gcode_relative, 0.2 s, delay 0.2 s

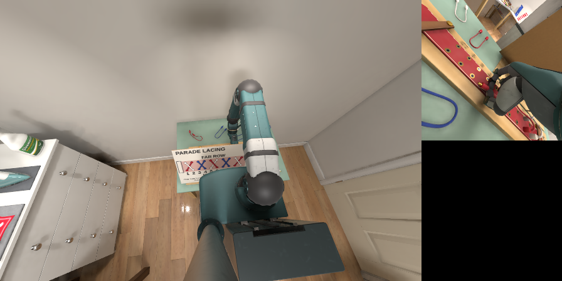R 408 -30 21, -1 10 -100, -100 -7 0, 0, tips 19 38 107, 23 51 107, 6 44 68. Base. Head -6 63. Camera 3 167 965, 45 -4 -89, -10 -100 0

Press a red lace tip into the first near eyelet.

G91 G1 X0.1 Y0.3 Z12.4
M100 (middle) 0.5 0.5 -1.3
